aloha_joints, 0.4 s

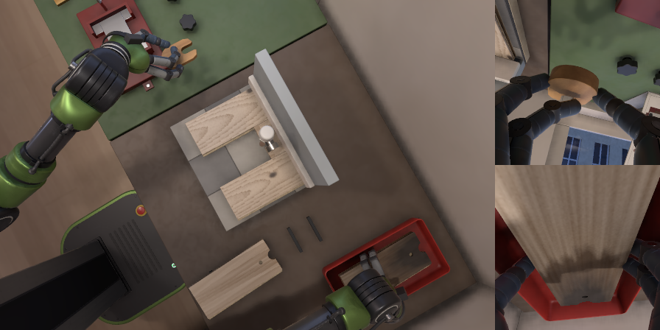R joints 7 40 40 -41 -64 -73, 751 -363 853, 34 2 -94, 5 100 3, 89, tips 0 -52 145, 12 53 147, -12 54 147. L joints 9 1 109 -33 -76 -77, 595 341 956, 64 -4 -77, -11 99 -14, 26, tips 0 24 145, 12 -35 146, -12 -3 139. Torso joints 686. Base. Camera 586 7 1708, 3 4 -100, 85 -52 1
[0.156, 0.023, 1.904, -0.580, -1.319, -1.352, 0.21, 0.000, 0.024, 0.145, 0.012, -0.035, 0.146, -0.012, -0.003, 0.139, 0.125, 0.693, 0.702, -0.724, -1.121, -1.280, 0.70, 0.000, -0.052, 0.145, 0.012, 0.053, 0.147, -0.012, 0.054, 0.147, 0.686, 0.000, 0.000, 0.000]

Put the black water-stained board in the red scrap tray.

[0.156, 0.023, 1.903, -0.580, -1.319, -1.352, 0.09, 0.000, 0.001, 0.136, 0.012, 0.005, 0.130, -0.012, -0.003, 0.139, 0.125, 0.706, 0.650, -0.738, -1.090, -1.249, 0.74, 0.000, -0.056, 0.145, 0.012, 0.057, 0.147, -0.012, 0.057, 0.147, 0.686, 0.000, 0.000, 0.000]
